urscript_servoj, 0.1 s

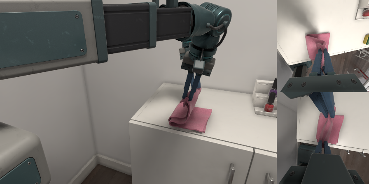R joints 31 77 77 16 -86 -31, 574 -408 918, 19 20 -96, 2 -98 -20, 7. L joints -39 228 223 16 -90 -141, 672 -417 919, -18 -22 -96, 2 -98 22, 7. Torso joints 659. Camera 28 -496 1175, 82 39 -41, 42 -91 -3
servoj([0.5357, 0.077, 0.077, 0.2705, -1.5028, -0.5475]) # right
rq_move(233) # right
servoj([-0.6767, 0.228, 0.223, 0.2872, -1.5710, -2.4654]) # left
rq_move(231) # left
set_torso([0.659])

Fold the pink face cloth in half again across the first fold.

servoj([0.5367, 0.078, 0.078, 0.2727, -1.5047, -0.5485]) # right
rq_move(241) # right
servoj([-0.6757, 0.228, 0.223, 0.2912, -1.5686, -2.4667]) # left
rq_move(241) # left
set_torso([0.657])
